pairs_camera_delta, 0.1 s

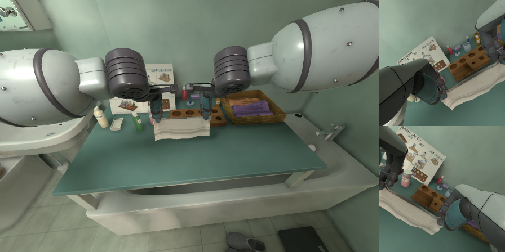R 65 -51 556, 0 70 71, -10 -71 70, 0, tips 20 46 153, 30 64 155, 6 63 154. L -127 -40 540, -1 70 71, 10 71 -70, 0, tips 22 -46 153, 30 -67 155, 6 -65 155. Base. Head -6 41. Camera 536, 0 -75 -66

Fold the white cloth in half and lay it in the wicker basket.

R: position x=+1 y=+0 z=+0 rotation rx=-0.1 ry=-0.1 rz=+0.0 thumb thumb_x=+6 thumb_y=+35 thumb_z=-15 index index_x=-2 index_y=-24 index_z=-12 middle middle_x=+1 middle_y=-9 middle_z=-5 | L: position x=+1 y=+0 z=+0 rotation rx=+0.0 ry=-0.1 rz=+0.1 thumb thumb_x=+4 thumb_y=-35 thumb_z=-16 index index_x=-2 index_y=+24 index_z=-11 middle middle_x=+1 middle_y=+11 middle_z=-6 | base forward=+2 left=-26 turn_left=-0.1
